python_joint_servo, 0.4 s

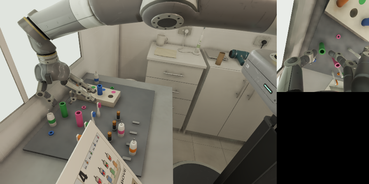R joints -20 84 -52 47 32 83 116, 784 13 98, -5 -2 -100, -92 -38 5, 36, tips 0 -31 176, 30 125 157, 0 28 178, -30 124 157. Torso joints 904. Base. Camera 429 451 523, 9 -81 -58, -98 -18 10
arm.servo_j([-0.354, 1.472, -0.915, 0.821, 0.562, 1.450, 2.021])
arm.gripper.move(0.036)
arm.move_thumb(0.000, -0.031, 0.176)
arm.move_index(0.030, 0.125, 0.157)
arm.move_middle(0.000, 0.028, 0.178)
arm.move_ring(-0.030, 0.124, 0.157)
torso.move(0.904)
base.move(0.000, 0.000, 0.000)

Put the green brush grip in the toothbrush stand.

arm.servo_j([-0.346, 1.495, -0.908, 0.803, 0.574, 1.431, 2.034])
arm.move_index(0.030, 0.124, 0.158)
